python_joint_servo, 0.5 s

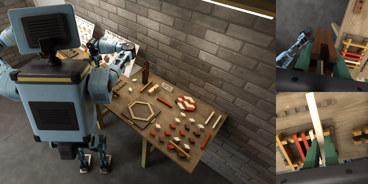R joints 114 29 -96 103 -87 86 -67, 465 -108 145, 2 -1 -100, -64 -77 0, 11. L joints 131 56 -87 119 -68 103 -65, 382 251 304, 0 0 -100, 76 -65 0, 36. Torso joints 470. Base. Camera -680 -474 1076, 67 1 -74, 2 -100 0
right.servo_j([1.982, 0.512, -1.678, 1.794, -1.523, 1.501, -1.171])
right.gripper.move(0.011)
left.servo_j([2.281, 0.975, -1.511, 2.070, -1.183, 1.795, -1.127])
left.gripper.move(0.036)
torso.move(0.470)
base.move(0.000, 0.000, 0.000)

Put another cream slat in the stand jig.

right.servo_j([1.925, 0.164, -1.716, 1.582, -1.635, 1.482, -1.024])
right.gripper.move(0.000)
left.servo_j([2.282, 0.975, -1.510, 2.070, -1.183, 1.795, -1.127])
left.gripper.move(0.026)
